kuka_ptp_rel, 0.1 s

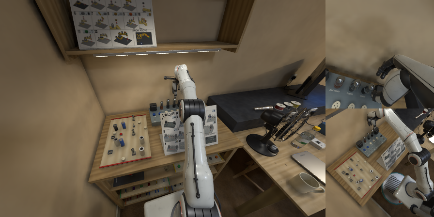R joints 17 49 42 -18 61 -15, 866 -223 1029, -1 -1 -100, 95 -30 -1, 54, tips 21 29 177, 34 104 178, 9 105 178, -14 57 94, -31 56 84. Torso joints 465. Base. Camera 26 132 1545, 76 -21 -61, -27 -96 0

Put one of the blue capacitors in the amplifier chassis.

PTP_REL {A1 -0.24, A2 -0.92, A3 1.60, A4 0.05, A5 -0.81, A6 0.58}
GRIP(48.3)
SET_thumb({thumb_x 0.2, thumb_y 4.9, thumb_z 0.0})
SET_index({index_x 0.0, index_y -5.1, index_z 0.0})
SET_middle({middle_x 0.0, middle_y -5.1, middle_z 0.0})
